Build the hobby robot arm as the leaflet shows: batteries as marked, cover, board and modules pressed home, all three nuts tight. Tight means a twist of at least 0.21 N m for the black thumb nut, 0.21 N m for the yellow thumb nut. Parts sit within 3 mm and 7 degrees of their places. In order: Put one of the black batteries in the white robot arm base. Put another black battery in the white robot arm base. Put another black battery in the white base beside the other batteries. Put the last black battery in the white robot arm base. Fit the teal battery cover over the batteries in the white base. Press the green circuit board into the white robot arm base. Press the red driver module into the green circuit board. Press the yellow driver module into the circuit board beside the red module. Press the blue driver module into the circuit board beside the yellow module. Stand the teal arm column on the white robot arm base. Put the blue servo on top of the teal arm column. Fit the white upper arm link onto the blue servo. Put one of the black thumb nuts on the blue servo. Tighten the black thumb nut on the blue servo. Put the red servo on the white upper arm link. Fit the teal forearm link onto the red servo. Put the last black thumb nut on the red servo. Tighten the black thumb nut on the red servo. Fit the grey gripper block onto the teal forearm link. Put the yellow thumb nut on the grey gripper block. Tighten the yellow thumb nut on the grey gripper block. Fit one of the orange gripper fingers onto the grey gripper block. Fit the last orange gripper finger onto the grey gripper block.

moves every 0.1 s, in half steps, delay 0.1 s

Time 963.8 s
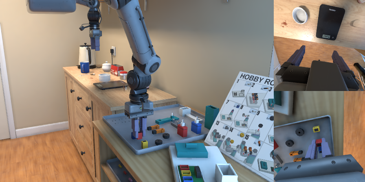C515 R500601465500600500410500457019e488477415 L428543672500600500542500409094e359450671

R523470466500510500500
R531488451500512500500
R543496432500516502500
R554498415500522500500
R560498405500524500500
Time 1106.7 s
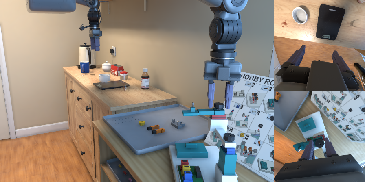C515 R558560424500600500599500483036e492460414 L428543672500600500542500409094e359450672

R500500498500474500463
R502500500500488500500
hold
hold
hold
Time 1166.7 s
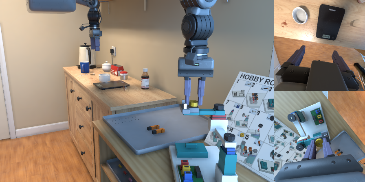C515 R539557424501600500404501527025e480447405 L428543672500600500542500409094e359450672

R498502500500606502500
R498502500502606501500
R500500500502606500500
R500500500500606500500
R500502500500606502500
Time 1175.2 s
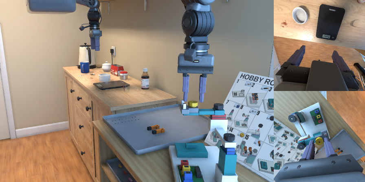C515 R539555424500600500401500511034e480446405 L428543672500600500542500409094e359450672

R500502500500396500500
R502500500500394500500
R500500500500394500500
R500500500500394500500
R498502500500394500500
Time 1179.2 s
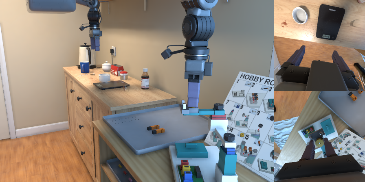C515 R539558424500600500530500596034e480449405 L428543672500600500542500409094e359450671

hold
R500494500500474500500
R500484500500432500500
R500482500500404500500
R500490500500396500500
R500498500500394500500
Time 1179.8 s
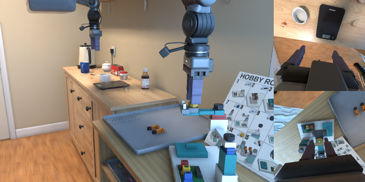C515 R539555424500600500486500599034e480447405 L428543672500600500542500409094e359450672

R500500500500394500500
R500500498500394500500
R500500500500394500500
R502500500500394500500
R500500500500396500500e497504497
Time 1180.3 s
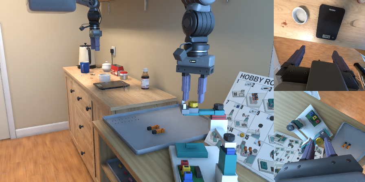C515 R539555424500600500408500540034e480446405 L428543672500600500542500409094e359450672

R500500500500394500500
R500500502500394498500
R500500500498394499500
R500500498498394500500
R500500500500394500500
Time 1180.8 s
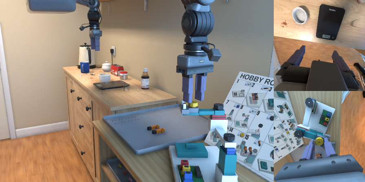C515 R539555424500600499417500444034e480446405 L428543672500600500542500409094e359450672

R500500500500394500500
R500506500500394500500
R500516502500394500500
R500518500500418500466
R500510500500462500500
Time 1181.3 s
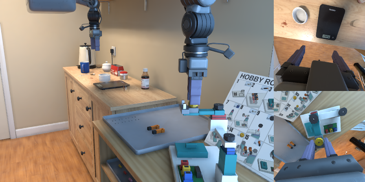C515 R539556424500600500504500400034e480447405 L428543672500600500542500409094e359450672

hold
hold
hold
hold
R500500500500508500500
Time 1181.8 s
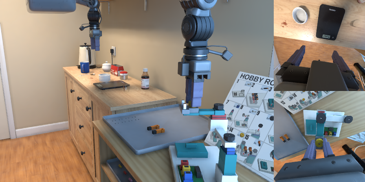C515 R539558424500600500521500402026e480447405 L428543672500600500542500409094e359450672

R500500500500524500500
R500500500500534500500
R500500498500536500500
R500500498500536500500
R500500500500538500500
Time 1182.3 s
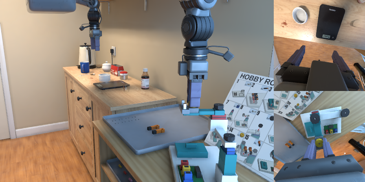C515 R539558424501600500496500400026e480447405 L428543672500600500542500409094e359450672

R500500500500554500500
R500500500500584500500
R500500500500604502500
R500500500500610502500
R498500499500610500500
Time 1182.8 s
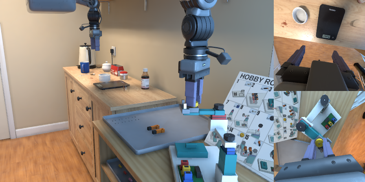C515 R539557424500600500430500429026e480448405 L428543672500600500542500409094e359450672

R498502499500610500500
R500500500500612502500
R500500500500612502500
R498502500500610502500
R498502500500610502500
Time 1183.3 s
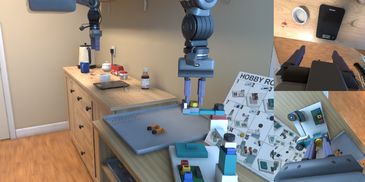C515 R539557424501600499404501526026e480448405 L428543672500600500542500409094e359450672

R498502500502596501500
R498502500502572501500
R498502500500554502500
R498502500500548502500
R500500500502548500500
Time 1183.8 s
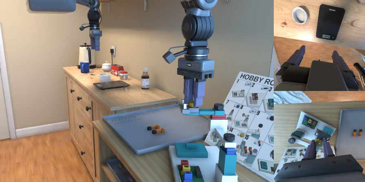C515 R539558424500600499447501585026e480448405 L428543672500600500542500409094e359450672

R500500500502546500500
R500500502500546500500
R500500502500548500500
R500500500502548500500
R500500500502548500500
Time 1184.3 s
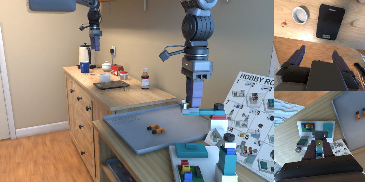C515 R539557424500600499490501599026e480448405 L428543672500600500542500409094e359450672

R500500500500548502500
R500500500500548502500
R498502499500538500500
R498502499500518500500
hold
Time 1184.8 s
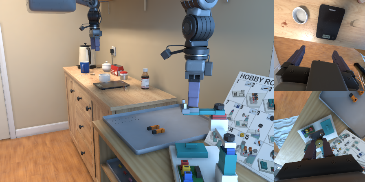C515 R539557424500600500528500596026e480448405 L428543672500600500542500409094e359450672

hold
R500500498500518502500
R500500498500534502500
R498502499500538500500
R498502499500536500500
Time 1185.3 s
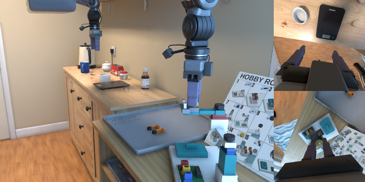C515 R539557424500600500542500591026e480448405 L428543672500600500542500409094e359450672

R498500499500524500500
hold
R500502498499504502500
hold
hold
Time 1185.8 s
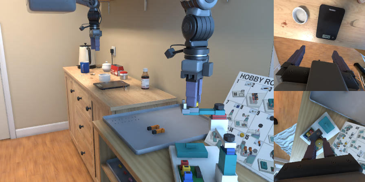C515 R539557424500600500553500585026e480448405 L428543672500600500542500409094e359450672

R498502499500498500500
R498502499500492500510
R500500500499494502505
hold
R500500500500500500500
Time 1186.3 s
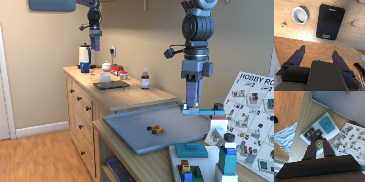C515 R539558424499600500550501587026e480448405 L428543672500600500542500409094e359450672

hold
R500500500
hold
hold
hold
R500478500
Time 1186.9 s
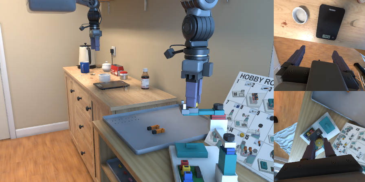C515 R539558424500600500550500587031e480448405 L428543672500600500542500409094e359450672

R499458502500496500500
R497460511500480500500
R493474524500460500500
R490488537500442500500
R488500544500430500500
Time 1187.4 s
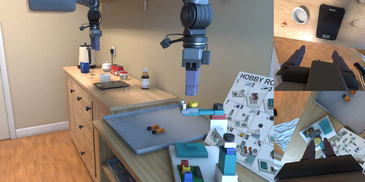C515 R538549428500600500530500595031e479444404 L428543672500600500542500409094e359450671

R485508549500426500500
R485510549500424500500
R487514548500422502500
R487522548500422500500
R485532549500422500500
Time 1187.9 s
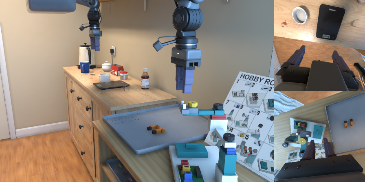C515 R535552441500600500459500591031e480448405 L428543672500600500542500409094e359450672

R485540549500424500500
R485542551500424500500
R485542549500422500500
R487542548500422500500e516544517
R487540548500424498500
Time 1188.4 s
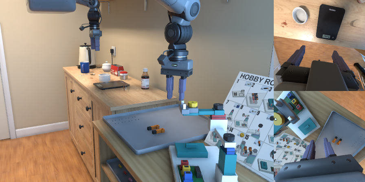C515 R530563455500600500408500539031e484460408 L428543672500600500542500409094e359450672

R487540548500424498500
R485542547498422500500
R487542548500422500500
R487542548500424500500
R485542549500422500500
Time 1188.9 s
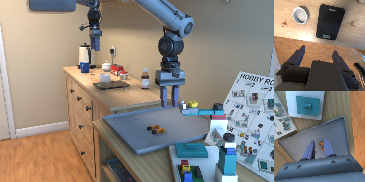C515 R527575468500600500406500466031e488473414 L428543672500600500542500409094e359450672

R485542549500422500500
R487542548500422498500
R487540548500424498500
R485540549500424500500
R485542549500422500500
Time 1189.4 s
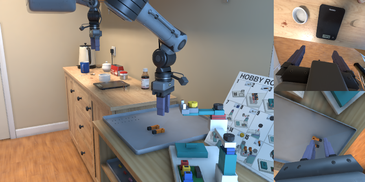C515 R523587482500600500454500411031e492484422 L428543672500600500542500409094e359450672

R487542548500422500500
R487540548500424500500
R486538546500428500500
R487536542500434500500
R491528531500448498500
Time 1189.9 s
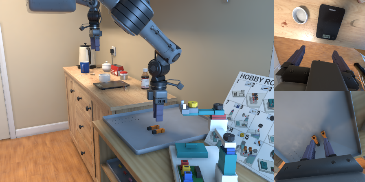C515 R519598495500600500523500403031e495494433 L428543672500600500542500409094e359450672

R494518520500466498500
R498508511502484500500
hold
R500500498500500500500
hold
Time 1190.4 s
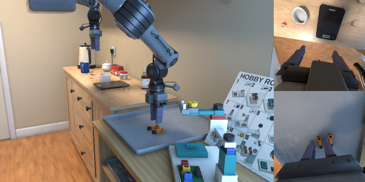C515 R519601499501600500544500410031e496497437 L428543672500600500542500409094e359450672

R498502500
R498514500
R500530500499500502500
R500534500
R500528500
R500518498
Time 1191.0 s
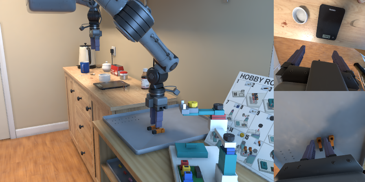C515 R518607499499600500544500410031e496499439 L428543672500600500542500409094e359450672

hold
hold
R500498498500500500469
hold
R500500500
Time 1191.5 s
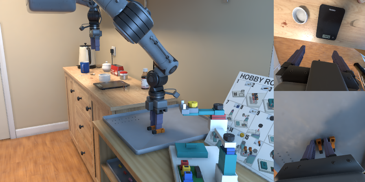C515 R518609499499600500544500410031e496500440 L428543672500600500542500409094e359450672

hold
hold
hold
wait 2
R500480500
R501458496
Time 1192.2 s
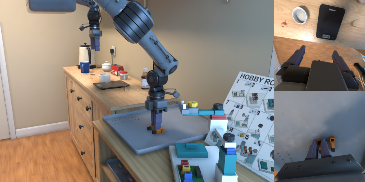C515 R518609499499600500544500410014e496500440 L428543672500600500542500409094e359450672

R507440476500506500500
R510432454500510500500
R512430431500514500500
R515430418500516500500
R518430411498518499500
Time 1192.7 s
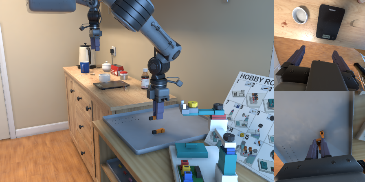C515 R520593489500600500538500407014e495489429 L428543672500600500542500409094e359449671

R517430409498518499500
R515430410500518500500
R517430409500518500500
R518430411500518498500
R517430409498518499500
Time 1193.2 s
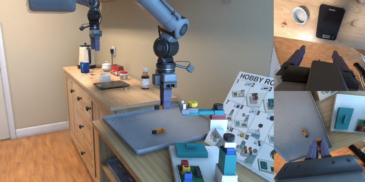C515 R525573464501600499521498402014e488468412 L428543672500600500542500409094e359449672

R517430409498518499500
R518432411500518498500
R516442414500518500500
R515454418500516500500
R513470435502512500500
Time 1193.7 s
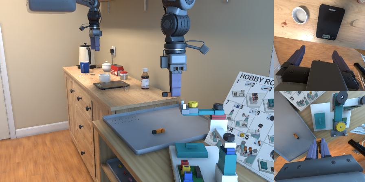C515 R529554440502600497504497400014e478446404 L428543672500600500542500409094e359449672

R508486455500508500500
R505496478
R501500494500502500500
R500500500
hold
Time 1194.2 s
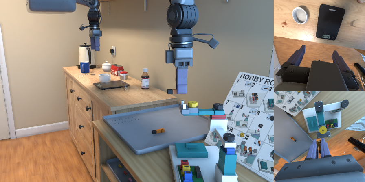C515 R531550429502600498497498400014e474440403 L428543672500600500542500409094e359450672

hold
R498504500
R498510499500500498500
R496512499
R498510500
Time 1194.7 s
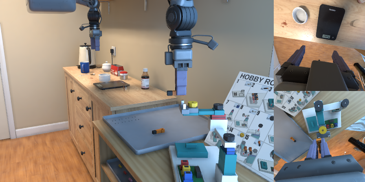C515 R530551429503600497497497400014e474440403 L428543672500600500542500409094e359450672

R500510500
R500512500
R500512500
R500510500
R500510498
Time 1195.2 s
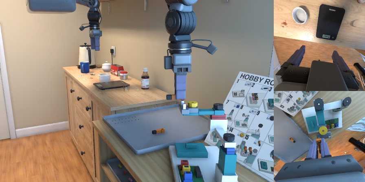C515 R530554429503600497497498400014e475441403 L428543672500600500542500409094e359450672

R500512498
R500512500
R500512500
R500512500
R500512500
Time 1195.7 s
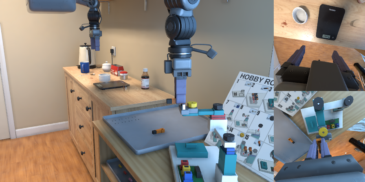C515 R531557429503600497497497400014e476443403 L428543672500600500542500409094e359450672

R500510500
R500508500
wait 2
R500500500500500500510
R500500500500500500507
hold
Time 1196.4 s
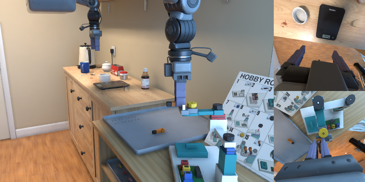C515 R531559429503600497497497400014e477444403 L428543672500600500542500409094e359450672

hold
hold
hold
hold
hold
R500480500
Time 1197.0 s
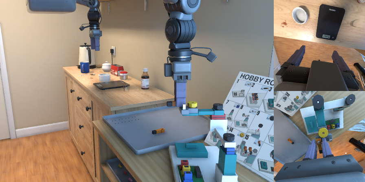C515 R530559429503600497497497400021e477444403 L428543672500600500542500409094e359450672

R499462504
R499460521500494500500
R494470543500490500508
R492484551500488502500
R494500551500488502500
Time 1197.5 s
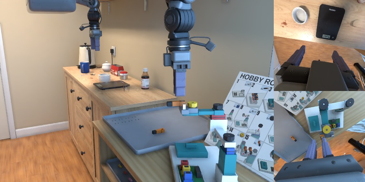C515 R530552434504600498500497400021e475441403 L428543672500600500542500409094e359450672

R495518548500490502500
R493534547500490502500
R493554555500486502500
R491570566500484502500
R489578575500484502500
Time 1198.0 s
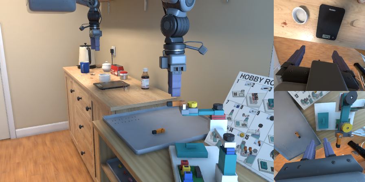C515 R528558448502600498512498401029e481452405 L428543672500600500542500409094e359450672

R490578577500482502500e538574536
R490580578502482500500e535574543
R492578580502482500500
R486580577500482502500
R490578577500482500500
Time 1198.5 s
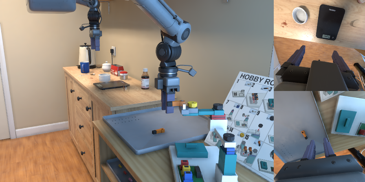C515 R526581469501600500529500404029e491474416 L428543672500600500542500409094e359450672

R490574570500484500500
R491566564500486500500
R493548549500488500500
R495530532502492500500
R499514515
